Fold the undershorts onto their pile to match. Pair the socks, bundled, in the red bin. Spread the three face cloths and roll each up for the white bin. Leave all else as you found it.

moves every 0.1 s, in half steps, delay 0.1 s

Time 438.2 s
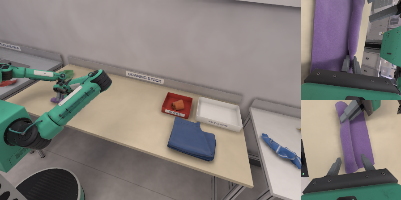C538 R365709497475593527531481593064e446614434 L331718507506558419480421442010e254652505

hold
R500498496
hold
hold
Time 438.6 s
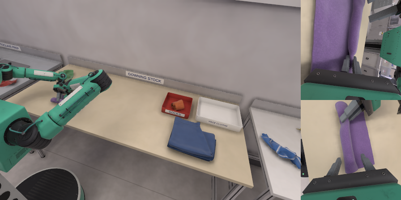C538 R365709497475593527531481593064e446614434 L331718507506558419480421442010e254652505

R501500498501500498500
R512504492501502492500
R521512484499504487500
R521518482497504484500
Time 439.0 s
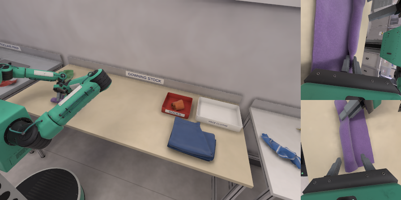C538 R367710496479594528532480593064e446613434 L331718507506558419480421442010e254652505

R518520487497504484500e486502514
R509524493500502489500e492514516
R503530497500500496497e500530517
R501532498e503532516
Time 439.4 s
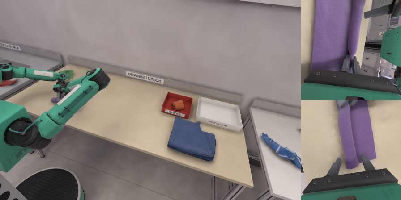C538 R370715494488596527531478592064e443613435 L331718507506558419480421442010e254652505

R501526498500500500485e501526513
R499514497e499516508
R499506497500500500492
hold
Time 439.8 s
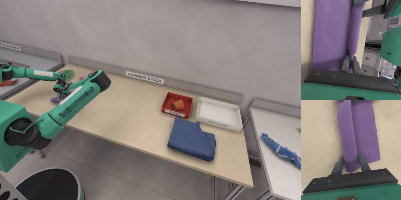C538 R370720494488596526531478592039e444618438 L331718507506558419480421442010e254652505

R501502498500500500490
hold
hold
R499500497500500500492
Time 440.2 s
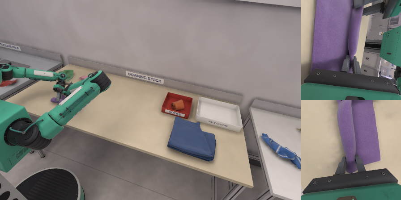C538 R370720494488596526531479593029e444618438 L331718507506558419480421442010e254652505

hold
R499500497500500500494
hold
R499498497500500500493
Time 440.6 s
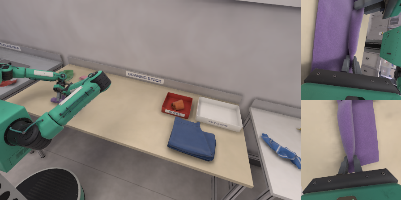C538 R370721494488596526531479593017e444618438 L331718507506558419480421442010e254652505

R499496497
R501496498500500500493
R500496500
R501496498
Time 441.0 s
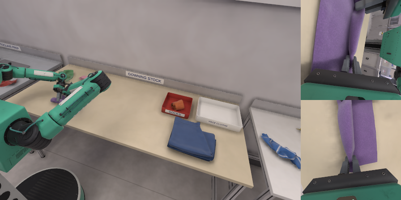C538 R370720494488596526531479593010e444618438 L331718507506558419480421442010e254652505

hold
hold
R498498499501500498504
hold
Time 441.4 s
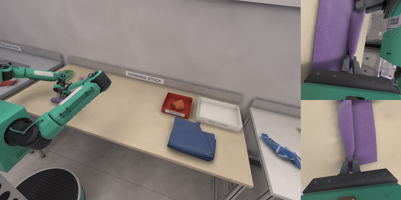C538 R370720494488596526531479593010e444618438 L331718507506558419480421442010e254652505

hold
hold
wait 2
L497490490500500500512
L494482483500500500530
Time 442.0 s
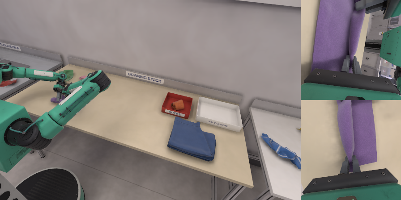C538 R370720494488596526531478592010e444617438 L331718507506558419480421442010e254652505

L493480485
L495484490500500500519
R501500498 L500486494
L501490498500500500503
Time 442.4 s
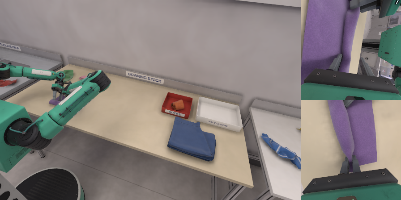C538 R370720494488596526531478592010e444617438 L330714505506558419480421442058e251650505

L504494508507500498500e508490501
L505496517515500495503e504484500
L508496520517500494500
R499500497499500502500 L508498520517500494500
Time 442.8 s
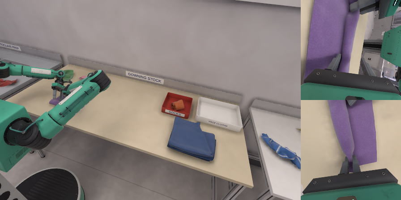C538 R370720494488596526531478593010e444617438 L331714507508563423478425437064e251647505

R499498497490500505500 L506496517519498494500
R501498496478500507500 L503494510522498493500
R501496498474500507500 L502492505522500493500
R500494500473500509500 L502490505520500492500
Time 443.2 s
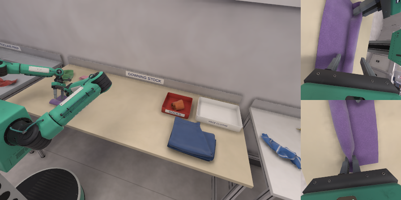C538 R370720494485597517532489594010e445619438 L332713510512573432476436427064e249644504

R500494500473500509500 L502488505520500492500
R502494501473500509500 L500488504522500493500
R500494500473500509500 L501488503522500493500
R498494499473500509500 L501490503522500493500e488474493
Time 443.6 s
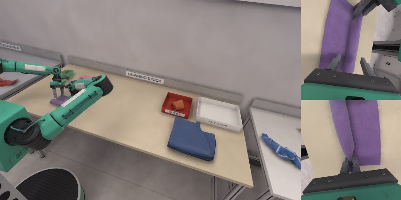C538 R370719494478598497532510594010e446626439 L333711512515582444472449418064e244639503

R500496500476500508500 L500492504523500496500
R500498500478500507500 L498494506527500497500
R500498500480500508500 L493494506529502498500
R499498497480500508500 L490494505529502498497
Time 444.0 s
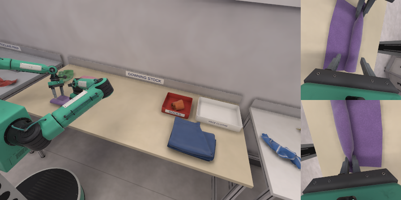C538 R370718495472594481531528591010e446631442 L332710513518590460471466411064e241633501

R501496498480500508500 L489494507529500498500
R501496498478500507500e485522518 L489494507529500496500
R500496500478500507500 L489496507529502498500
R498498499478498507500 L490496505530502498500
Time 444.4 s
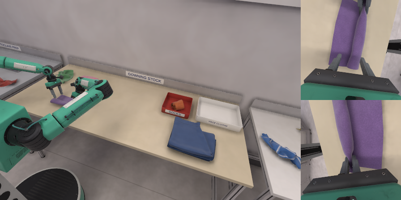C538 R370718495468589467529543586010e444636445 L330709515520596480469486406061e235628498

R501498498480500508500 L492496505530502498500
R503496499480500508500 L492496504529502498500e492472488
R501496498476500508500 L496498499520500497500
R500498500473500509500 L498500495514500497500
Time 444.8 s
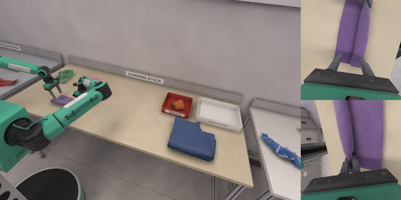C538 R370717495463581454526557578010e442641447 L328708516521598500468507406061e232622495

R500500500473500509500 L495504492512500496500
R500500500473498509500 L494504487512500496503
R501500498471498509500 L495504483510500497500
R501500498473500509500 L497504484510500497500
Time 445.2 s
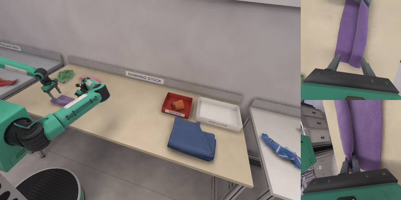C538 R370717495458567439522573565010e438648451 L327709515524597508468516407064e230620494

R500500500483500506500
R501500498
hold
L500498496
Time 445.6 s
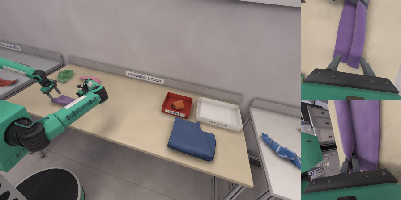C538 R370718496456559432519580557010e434653454 L327710513525596511468519407064e229619493

hold
hold
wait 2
L496512488503500499503
L493526478507500498500
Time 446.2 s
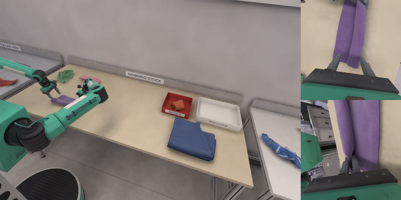C538 R370718496456559433519579558010e434653454 L327710513525596511468519407064e229619493

L494534481505500498497
L498536493503500499496
L501532498
L501524498500500500487
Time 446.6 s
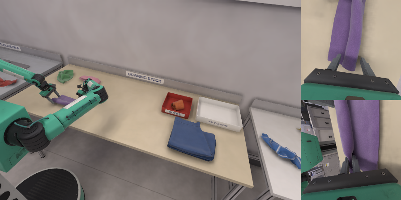C538 R370718495456560433519579558010e434653454 L326717510526596514468522408063e229621494

L501514498
hold
hold
L499500497500500500494
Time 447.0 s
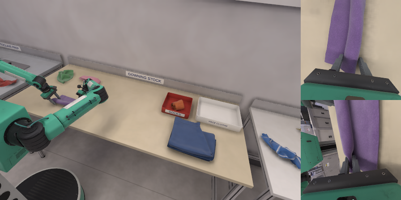C538 R370718496456559433519579558010e434653454 L326721510526596514468522408050e230623495

hold
L501500498500500500494
Le500516504
hold
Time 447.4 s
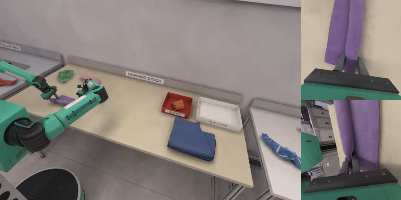C538 R370718496456559433519579558010e434653454 L326721510526596514468522408038e230624495

L499500497e499516504
Le497512503
L499498497500500500495
L501498498
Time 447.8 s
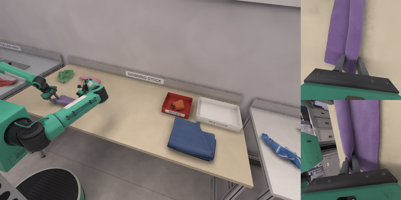C538 R370718496456559433519579558010e434653454 L326721510526596514469522408038e229626496

hold
hold
L501498498500500500490
hold
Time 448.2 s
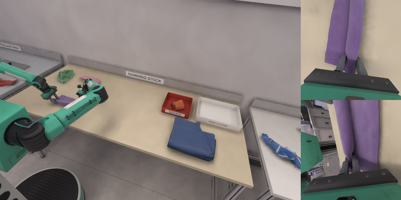C538 R370718496456559433519579558010e434653454 L326721510526596514468522408024e229626496

L499494497502500501490
L499492497
L501494498500500500493
L501494498
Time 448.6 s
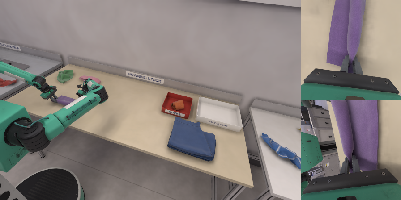C538 R370718495456559433519579558010e434653454 L326720510525596514468522408010e229626495

hold
hold
L501498498500500500497
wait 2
R497490490500500500512
R495482483500500500530
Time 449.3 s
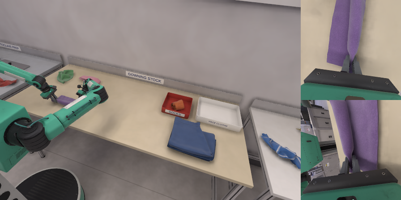C538 R370718496456559433519579558010e434653454 L326720510526596514468522408010e229626495

R495478483
R498482489500500500522e500488500
R500486496
R501492498501500498504
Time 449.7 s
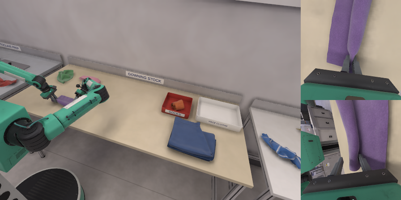C538 R369714493456559433519579558057e436650453 L326720510526596514468522408010e229626495

R504494508507500498500
R507496515514500497503
R509498522517500494500
R507498522517500494500 L499498497497498501500
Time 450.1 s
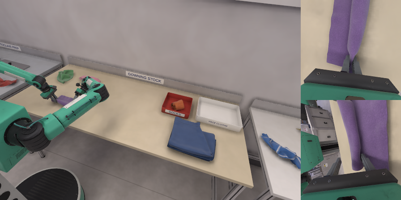C538 R370713495457563436520576562064e436648452 L326720510526596514468522408010e228626495

R505498517519502494500 L500498496490498505500
R505494508522502493500 L500498496480500508500
R504490506522500493500 L501498498473502509500
R502488505520500492500 L501498498471500509500
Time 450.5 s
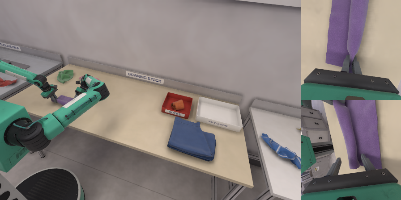C538 R372713499460574446524566571064e438644451 L326720510523597507468514406010e230626496

R502488505520500492500 L500496500471500509500
R501488503522500493500e509470488 L499496502473500509500
R501488503522500493500 L502496501473500509500
R501490503522500493500 L503496499473500509500
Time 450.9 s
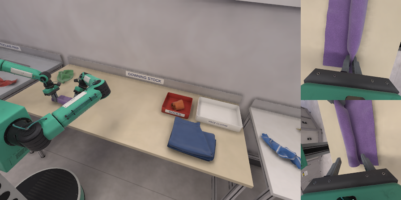C538 R372711500465583457527553580064e440638448 L326719511517598487468493405010e233630498

R501492503522500493500 L501496498476500508500
R503494503524500492497 L500496500478500507500
R501494503527500491500 L500496500478500507500
R501494503527500491500 L500496500478500507500e528516510
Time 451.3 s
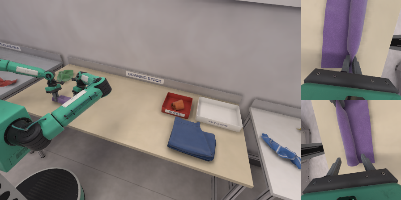C538 R372709501470591472530537588061e443632445 L326719511511595470469475408010e237634500

R501494503527500491500 L499498497480500508500
R501494503527500491500 L501498498480500508500
R499494502527500491500e504470484 L500496500478500507500
R501494503528500493500 L500496500478500509500
